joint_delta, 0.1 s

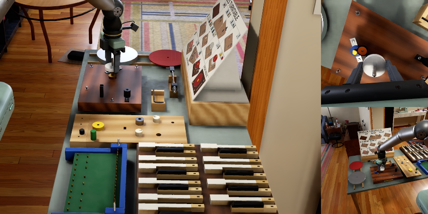R joints -53 42 -16 92 14 49 2, 460 380 858, -1 0 -100, 50 -86 0, 54. Torso joints 484. Base. Camera 542 -1275 1673, 5 86 -51, 100 -4 5

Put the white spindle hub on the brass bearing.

R495513493502513489491490 B500500500
